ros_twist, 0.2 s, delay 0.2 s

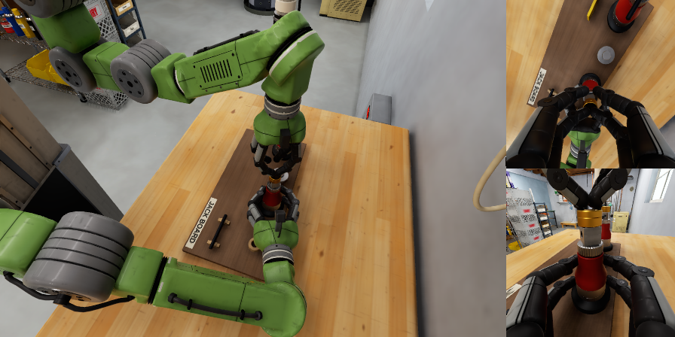R 508 40 64, -12 98 -19, 99 12 0, 26, tips 19 -21 146, 18 21 146, -18 29 146, -18 -29 145. L 503 59 161, 0 0 -100, 97 26 0, 4, tips 19 10 146, 18 -10 146, -18 -8 146, -18 7 146. Base. Camera 488 -290 589, -5 61 -79, 99 11 2

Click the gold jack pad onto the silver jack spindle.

right_twist: {linear: {x: 0.000, y: 0.000, z: 0.000}, angular: {x: 0.00, y: 0.00, z: 0.00}}
right_gripper: {position: 0.011}
right_thumb: {thumb_x: 0.000, thumb_y: 0.000, thumb_z: 0.000}
right_index: {index_x: 0.000, index_y: 0.000, index_z: 0.000}
right_middle: {middle_x: 0.000, middle_y: 0.000, middle_z: 0.000}
right_ring: {ring_x: 0.000, ring_y: 0.000, ring_z: 0.000}
left_twist: {linear: {x: 0.001, y: 0.003, z: -0.011}, angular: {x: 0.00, y: 0.00, z: 0.00}}
left_gripper: {position: 0.004}
left_thumb: {thumb_x: 0.000, thumb_y: 0.000, thumb_z: 0.000}
left_index: {index_x: 0.000, index_y: 0.000, index_z: 0.000}
left_middle: {middle_x: 0.000, middle_y: 0.027, middle_z: 0.000}
left_ring: {ring_x: 0.000, ring_y: -0.011, ring_z: -0.003}
cmd_vel: {linear: {x: 0.000, y: 0.000}, angular: {z: 0.00}}
